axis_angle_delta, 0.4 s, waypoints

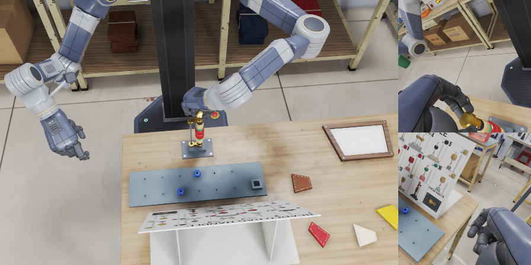R 529 -270 203, -9 33 -94, 97 26 0, 28, tips 16 17 107, 16 76 108, 6 44 74, -10 40 66, -22 39 59. L 442 54 197, 0 -1 -100, 71 71 -1, 16, tips 16 -31 124, 24 -62 125, 5 -62 125, -10 -43 56, -22 -42 51. Base. Camera 1102 -10 1101, -55 5 -83, 9 100 0

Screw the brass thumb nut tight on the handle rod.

right position: 0.0 -0.1 0.0; thumb: 0.0 0.0 0.0; index: 0.0 0.1 0.0; middle: 0.0 0.0 0.0; little: 0.0 0.0 0.0
left position: 0.0 -0.1 -0.1; rotation: 0.02 -0.01 -1.00 30.9; gripper: 0.3; thumb: 0.1 0.0 0.0; index: 0.0 -0.1 0.0; middle: 0.0 0.0 0.0; ring: 0.0 0.0 0.0; little: 0.0 0.0 0.0
base: 0.0 0.0 0.0
